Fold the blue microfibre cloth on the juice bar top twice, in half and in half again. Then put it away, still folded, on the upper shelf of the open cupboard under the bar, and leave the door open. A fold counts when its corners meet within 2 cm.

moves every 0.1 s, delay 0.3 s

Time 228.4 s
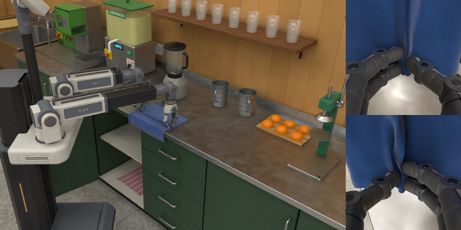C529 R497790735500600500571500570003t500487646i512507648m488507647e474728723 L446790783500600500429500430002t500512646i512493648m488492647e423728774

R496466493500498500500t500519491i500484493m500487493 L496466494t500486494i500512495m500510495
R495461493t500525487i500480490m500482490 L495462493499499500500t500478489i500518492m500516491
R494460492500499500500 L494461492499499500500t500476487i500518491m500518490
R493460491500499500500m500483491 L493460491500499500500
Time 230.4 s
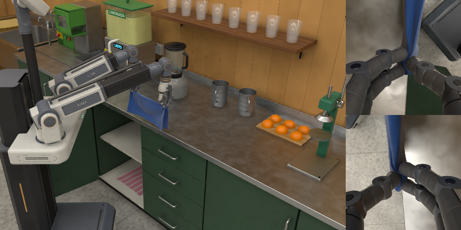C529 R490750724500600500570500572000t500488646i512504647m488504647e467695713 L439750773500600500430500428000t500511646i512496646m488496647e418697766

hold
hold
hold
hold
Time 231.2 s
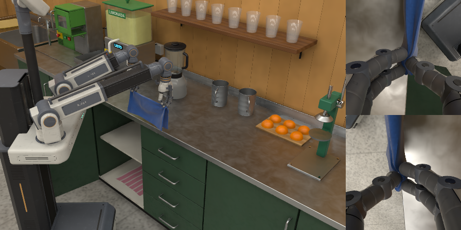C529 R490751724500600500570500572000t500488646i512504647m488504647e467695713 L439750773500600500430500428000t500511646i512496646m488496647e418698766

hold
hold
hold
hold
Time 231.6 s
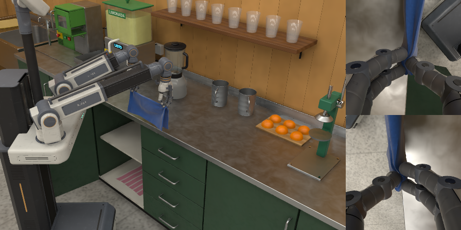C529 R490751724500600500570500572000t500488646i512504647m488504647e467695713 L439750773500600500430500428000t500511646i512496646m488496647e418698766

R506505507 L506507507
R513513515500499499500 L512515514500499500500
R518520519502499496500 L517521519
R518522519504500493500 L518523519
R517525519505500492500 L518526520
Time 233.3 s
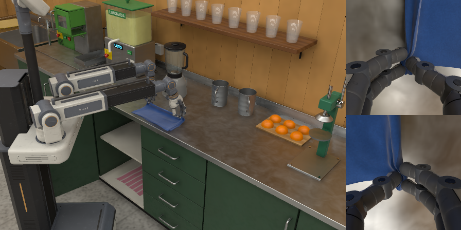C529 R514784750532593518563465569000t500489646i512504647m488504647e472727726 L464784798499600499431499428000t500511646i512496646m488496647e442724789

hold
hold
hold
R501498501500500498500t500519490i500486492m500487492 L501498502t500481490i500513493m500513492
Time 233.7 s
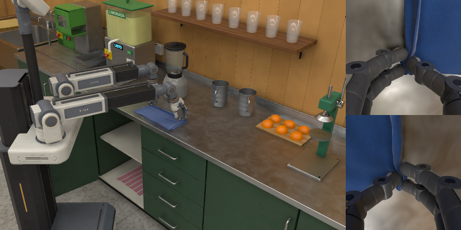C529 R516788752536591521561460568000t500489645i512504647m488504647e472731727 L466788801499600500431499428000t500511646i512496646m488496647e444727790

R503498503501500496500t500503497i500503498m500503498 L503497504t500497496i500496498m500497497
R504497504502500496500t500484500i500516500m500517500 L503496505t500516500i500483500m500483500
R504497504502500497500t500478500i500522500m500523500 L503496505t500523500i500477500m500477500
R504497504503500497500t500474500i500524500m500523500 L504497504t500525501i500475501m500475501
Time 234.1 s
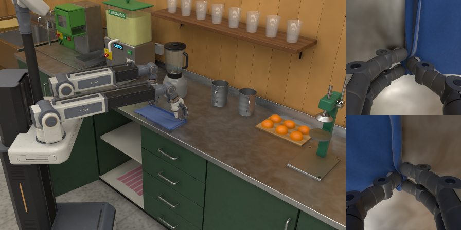C529 R517787753538590521561458568000t500489645i512504647m488505647e472731727 L467788801499600500431499428000t500511645i512496646m488495647e444727791

R503494504504500498500t500486500i500519500m500518500 L504494503t500513500i500481500
R500482501503500499500t500492500i500511500m500509500 L499481499t500504500i500490500m500491500
R497469498501499499500i500504500 L492465495
R487461496498493500500t500499500i500501500 L480456497
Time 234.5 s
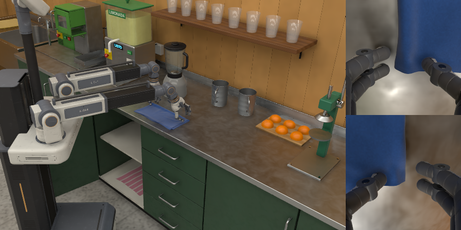C529 R519787755542587525559453566041t500469645i512526646m488527646e471732727 L469787804499600500431499428043t500533645i512473646m488472647e446726793

R476461496494484501500t500501500 L468454503t500499500
R464467496489471502500t500502500 L456459511
R455475496485460503500 L448464516500500500500
R450479496484455504500 L444467518
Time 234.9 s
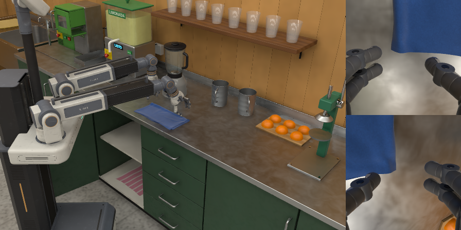C529 R516774754540588527554454570052t500464645i512533646m488533646e470723726 L463773803500600500431500428050t500535645i512467646m488467646e443716792

R448480497483454505500 L444468519501500500500
R447481497483454505500 L444469522
R448482498483455504500 L444470524502500500500
R452484498485459504500 L445472526503500500500
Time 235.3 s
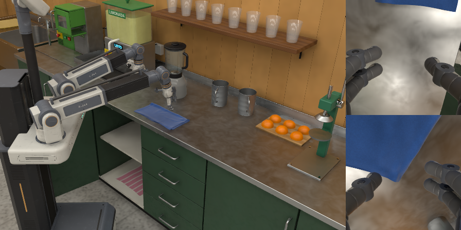C529 R497764753521594525506473596050t500465645i512533646m488533646e463710724 L442758810501600500431500428050t500534645i512467646m488467646e424704796

R458485498486464504500 L445474528504500500500
R466488498489471503500 L445475530505500500500
R474491499492478502500 L445474530505500499500
R486495498495488502500 L445474530505500499500
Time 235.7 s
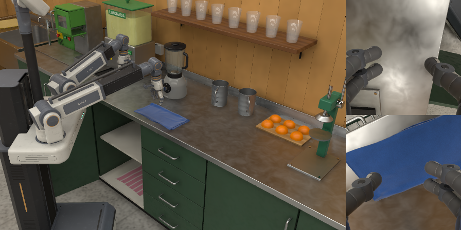C529 R474756751503600508443495582050t500465645i512533646m488533646e452700732 L416745822502600504431504428050t500534645i512467646m488467646e399693803

R495497499498496501500 L445475530505500500500
L446475530505500500500
L446474529505500499500
L446474529505500500500
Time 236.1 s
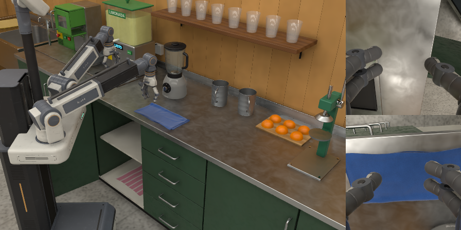C529 R467754751500600500428500569050t500465645i512533646m488533646e447698735 L393734835504599510431510428050t500534645i512467646m488467646e379685810

L446475529505500500500
L450477527504500500500
L456480523504500501500
L466484518
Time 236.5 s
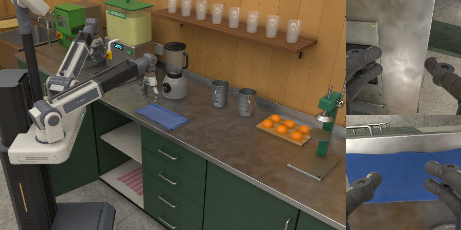C529 R467754751500600500428500569050t500465645i512533646m488533646e447698735 L373725847506599516431515429050t500534645i512467646m488467646e366679816

L475488513502499501500
L486493507502499501500
hold
hold
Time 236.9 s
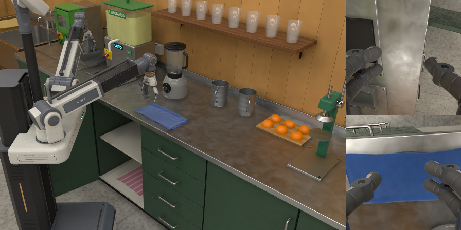C529 R467754751500600500428500569050t500465645i512533646m488533646e447698735 L355717857506598520431518430050t500534645i512467646m488467646e349671824

hold
L500498499
hold
L501498498
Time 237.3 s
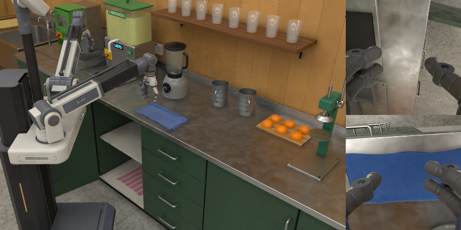C529 R467754751500600500428500569050t500465645i512533646m488533646e447698735 L354717857505598521431519430050t500534645i512467646m488467646e349671824

hold
hold
hold
R511509506504501496500t500492500i500509500m500509500
R523519513508502493500t500483500i500517500m500518500
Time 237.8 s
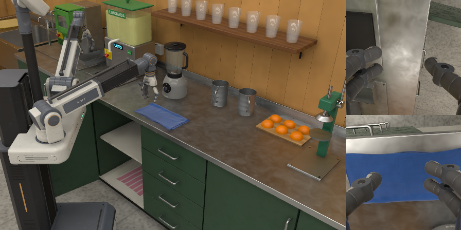C529 R467754751500600500428500569050t500465645i512533646m488533646e447698735 L354717857505598521431519430050t500534645i512467646m488467646e349671824

R533527517512502490500t500479500i500525500m500525500
R537530520514502488500t500472500i500528500m500528500
R539532522515503487500t500475501i500526500m500526500
R539532522515503487500t500480500
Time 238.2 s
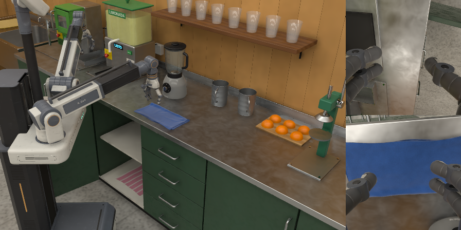C529 R476761756509599510429499571078t500452645i512547647m488547647e450704734 L354717857505598521431519430050t500534645i512467646m488467646e349671824

R534529519513502489500t500491500i500509499m500509499
R528525515511502490500t500496499
R520520512508501493500
R513518509504501496500
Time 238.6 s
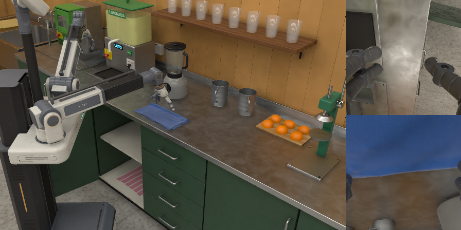C529 R490774765524593527431497573126t500427646i512572647m488573647e454716734 L354717857505598521431519430050t500534645i512467646m488467646e349671824

R509517506
R506516505
R505513504
R503510504
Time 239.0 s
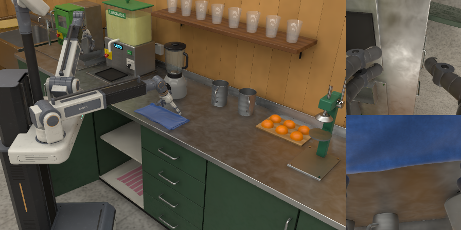C529 R499784771532588534432496573126t500425645i512574646m488574646e459729735 L354717857505598521431519430050t500534645i512467646m488467646e349671824

R503505503
R503502503
R504500503
R504499504
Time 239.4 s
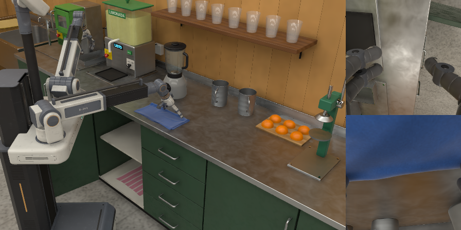C529 R501788772532588534432496573126t500424645i512574646m488574646e461733737 L354717857505598521431519430050t500534645i512467646m488467646e349671824

R504498504
R503498503
R502498502
R501497500
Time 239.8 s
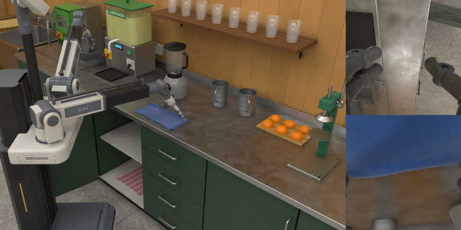C529 R503789774532588534432496573126t500424645i512574646m488574646e463733738 L354717857505598521431519430050t500534645i512467646m488467646e349671824

R500492500
R500485499
R498475497
R493468494
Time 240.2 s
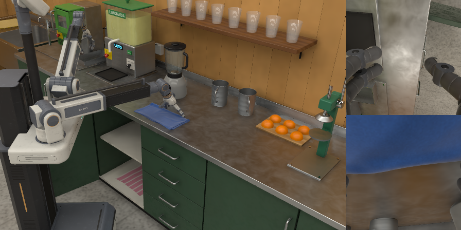C529 R503788775532588534432496573126t500424645i512574646m488574646e463733739 L354717857505598521431519430050t500534645i512467646m488467646e349671824

R483467487497499503500
R473468482493498507500
R466471477489498509500
R461473474488498511500
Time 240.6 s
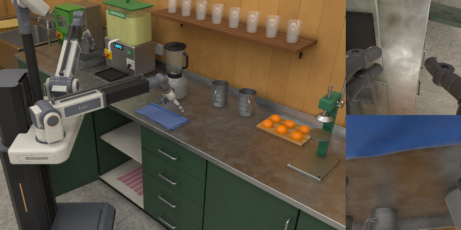C529 R500776773530589533432496573126t500424645i512574646m488574646e461722737 L354717857505598521431519430050t500534645i512467646m488467646e349671824

R459474473487498511500
R459474473487498511500
R462476476488498511500
R466478478489498510500
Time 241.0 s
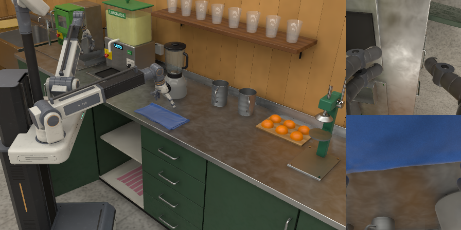C529 R484765762517597519430498572126t500424645i512574646m488574646e454708736 L354717857505598521431519430050t500534645i512467646m488467646e349671824

R473482482491498508500
R479487486493498506500
R488493492496499504500
hold
